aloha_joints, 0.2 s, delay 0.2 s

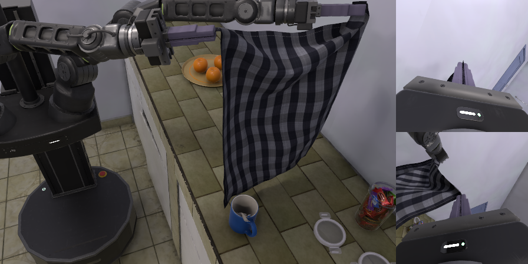R joints -67 65 -27 38 -41 -10 -31, 528 493 570, 50 84 21, -2 -23 97, 1. L joints 34 27 -23 42 19 -2 -4, 537 868 575, 57 81 14, 76 -59 28, 3. Torso joints 569. Camera 1091 252 879, -67 26 -70, 35 94 2
[0.596, 0.474, -0.405, 0.728, 0.334, -0.029, -0.072, 0.03, -1.162, 1.128, -0.465, 0.667, -0.713, -0.179, -0.533, 0.01, 0.569]

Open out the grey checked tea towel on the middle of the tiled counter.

[0.597, 0.474, -0.404, 0.728, 0.334, -0.030, -0.072, 0.05, -1.162, 1.129, -0.466, 0.666, -0.710, -0.180, -0.534, 0.00, 0.569]
